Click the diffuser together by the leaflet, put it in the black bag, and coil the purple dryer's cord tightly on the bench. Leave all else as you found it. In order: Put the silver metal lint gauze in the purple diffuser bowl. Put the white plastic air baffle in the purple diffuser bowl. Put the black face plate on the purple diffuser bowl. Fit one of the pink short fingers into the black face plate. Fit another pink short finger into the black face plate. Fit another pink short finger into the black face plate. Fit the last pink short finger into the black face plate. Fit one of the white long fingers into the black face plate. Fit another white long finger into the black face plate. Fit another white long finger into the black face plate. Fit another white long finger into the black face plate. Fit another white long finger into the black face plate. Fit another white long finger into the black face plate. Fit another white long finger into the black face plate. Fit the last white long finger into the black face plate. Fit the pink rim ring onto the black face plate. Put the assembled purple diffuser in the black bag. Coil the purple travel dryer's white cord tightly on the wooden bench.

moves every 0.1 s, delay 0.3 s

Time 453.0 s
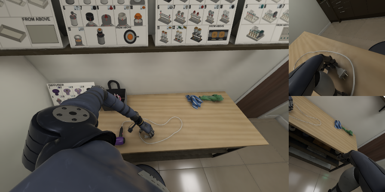C549 R635640207500600500512500599096t515488623i521606624m504606625r487607622l472604602e616518165 L501707320498600493409501542080t515500624i521406625m504405625r487405621l472404607e437594332 E537549

L499501500500519501500
L499501499500520501500m500499500
L500502499500520501500
L500501499500519501500
L499501499500519501500i499501500m501499500
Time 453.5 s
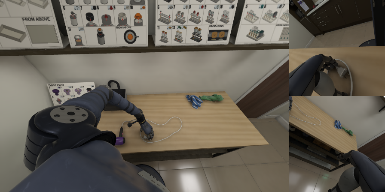C549 R635640207500600500512500599096t515488623i521606624m504606625r487607622l472604602e616518165 L500707319495600494430501572080t515500624i521406625m504405625r487405621l472404607e445594334 E537549

L499501499501513500500
hold
L499501500500501501500
hold
hold
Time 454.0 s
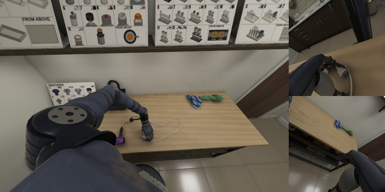C549 R635640207500600500512500599096t515488623i521606624m504606625r487607622l472604602e615518165 L500707319494600496457501590079t515500624i521406625m504406625r487405621l472404607e453595334 E537549

hold
L500501500500506500500m501499501
L500502500500514500500
L501501499501519500500
L500501499501520500500
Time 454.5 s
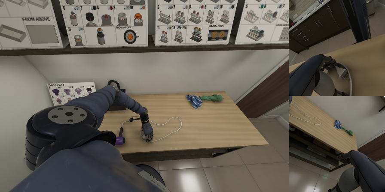C549 R635640207500600500512500599096t515488623i521606624m504606625r487607622l472604602e616518165 L500707319493600496459501591080t515500624i521406625m504405625r487405621l472404607e453595334 E537549

L499502500501519501500i500500501
L499502500500519501500
L499501500500520500500
L499501500501520500500i501500500
L500501500501520500500i501500499
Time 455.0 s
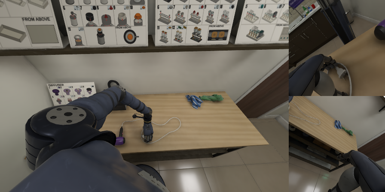C549 R635640207500600500512500599096t515488623i521606624m504606625r487607622l472604602e615518165 L500707319492600499492501600080t515500624i521406626m504406626r487405621l472404607e461595334 E537549

L500502500501520501500
L500502500501520501500
L499501500501520500500m501499500
L499501500501519500500i499500500
L499501500500519500500
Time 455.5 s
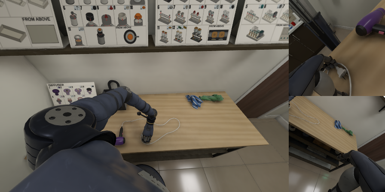C549 R635640207500600500512500599096t515488623i521606624m504606625r487607622l472604602e616518165 L500707319492600501525501597080t515500624i522406625m504405626r487405621l472404607e470596333 E537549

L499502500500520500500m501500500
L500501500501520500500
L500501500501520500500m501500500
L500501500501519500500
L499501500501519500500
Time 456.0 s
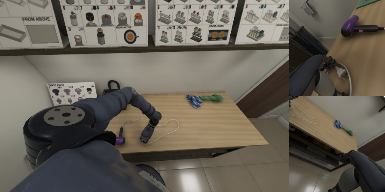C549 R635640207500600500512500599096t515488623i521606624m504606625r487607622l472604602e616518165 L500707319494600504561501579080t515500624i521406625m504405625r487405621l472404607e477595331 E537549

L499501500500520500500i500499500
L499502501500520500500
L499501500500519500500
L499501500501519500500
L500501500501520499500
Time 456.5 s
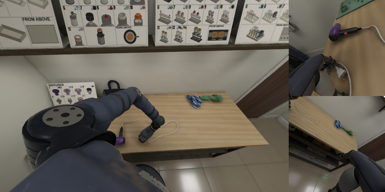C549 R635640207500600500512500599096t515488623i521606624m504606625r487607622l472604602e616518165 L500707319495600506585501552080t515500624i521406625m504405625r487405621l472404607e483594330 E537549

L499501501501520499500m501501500
L499501501500519500500
L499502501500519500500
L500501501500519499500m500501500
L500501501501520499500i499499500r501499501
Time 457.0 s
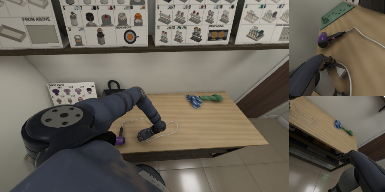C549 R635640207500600500512500599096t515488623i521606624m504606625r487607622l472604602e615518165 L500707319498600507598501518080t515500624i521406625m504405625r487406621l472404607e487593329 E537549

L500501501501520499500
L499501501500519500500
L499502501500519500500
L499502501501520499500r501498500
L499501502501520499500
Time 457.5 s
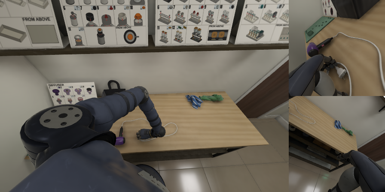C549 R635640207500600500512500599096t515488623i521606624m504606625r487607622l472604602e615518165 L500707319501600507598501482080t515500624i521405625m504406625r487406622l472404607e492591328 E537549

L499501502500519499500m501500500r502498499
L499501501500519499500r501498499
L499501501500520499500i501500500
L499501500500520499500m500500501r499500500
L500501500500519500500r499501500
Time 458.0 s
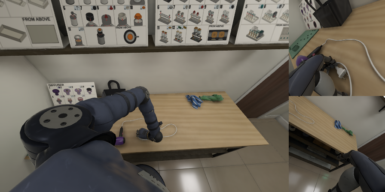C549 R635640207500600500512500599096t515488623i521606624m504606625r487607622l472604602e616518165 L499707319503600507585501448080t515500624i520405625m504406625r488405622l472404607e493591327 E537549

L500501500500519500500
L500502500500519499500
L500502501500519499500
L500501501500520499500m501499500
L500501501499520499500
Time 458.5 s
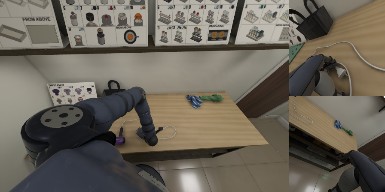C549 R635640207500600500512500599096t515488623i521606624m504606625r487607622l472604602e616518165 L499707319505600505561501421080t515500624i521405625m504406626r488405621l472404607e489593329 E537549

L499502500499519499500
L500502500500519499500m501499500
L500501501500516499500i500501500
L500501501499512500500
L500501500499507500500
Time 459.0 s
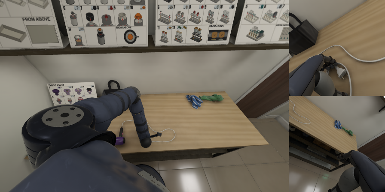C549 R635640207500600500512500599096t515488623i521606624m504606625r487607622l472604602e616518165 L499707319507600503529501404080t516500624i521405625m504406625r487405621l472404607e481594331 E537549

Lt499501500
Lt499501500m500498500
hold
L500500500500500500500t499501500
L500499501
L500497501e494499502
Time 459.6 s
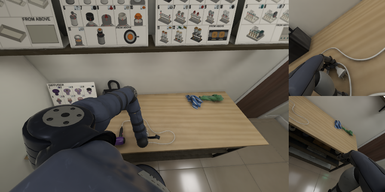C549 R635640207500600500512500599096t515488623i521606624m504606625r487607622l472604602e616518165 L499707319507600502514501401080t515501624i521406625m504406625r488405621l472404607e477594332 E537549

L499495501e490498504
L499493500m500501500e490498504
L500491500t500499500e491497505
L500490500500500499500e491496504
L500490499e490496504
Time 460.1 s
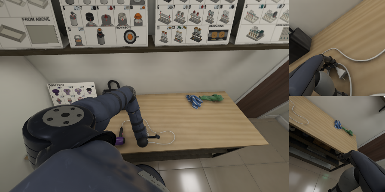C549 R635640207500600500512500599096t515488623i521606624m504606625r487607622l472604602e615518165 L499706319507600502514501401081t515501624i521406625m504404625r487405621l472404607e475594332 E537549

L500490500e490497504
L500491499e491498504
L500492500e492497503
L500495500e495498501
hold
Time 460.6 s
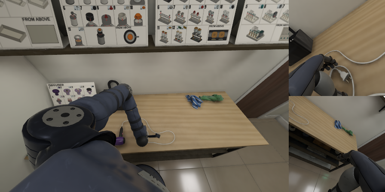C549 R635640207500600500512500599096t515488623i521606624m504606625r487607622l472604602e616518165 L499700319508600502514501401080t515500624i521406625m504405625r487405621l472404607e470592335 E537549

hold
L500500500500495500500t500498500i500503500m500502500r500503500
L500500500500488500500t500496500i500505500m500505500r500506500l500502501
L500499500500481500500t500496500i500505500m500505500
L500499500500475500500t500499500i500501500m500501500l500505502
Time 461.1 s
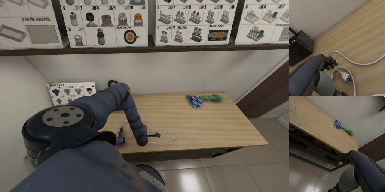C549 R635640207500600500512500599096t515488623i521606624m504606625r487607622l472604602e616518165 L499698319508600502514501401080t515500624i521406625m504405625r487405621l472404607e468592335 E537549

L501500500500469500500t500494500i500504500m500501500
L500500500500465500500t500499500i500502500
L500499500500464500500t500494500i500504500m500503500
L500500500500464500500t500501500i500499500m500502500
L501500500499464500500m500501500
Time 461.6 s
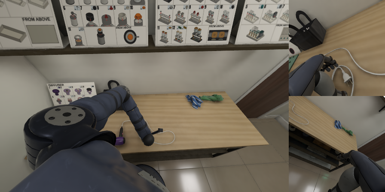C549 R635640207500600500512500599096t515488623i521606624m504606625r487607622l472604602e616518165 L499698319507600505551501414071t515496625i521411625m504410625r488411621l472409609e468596333 E537549

L501499501499464500500
L500499500500464500500
L500500500500464500500
L500500501500464500500
L501499501500464500500
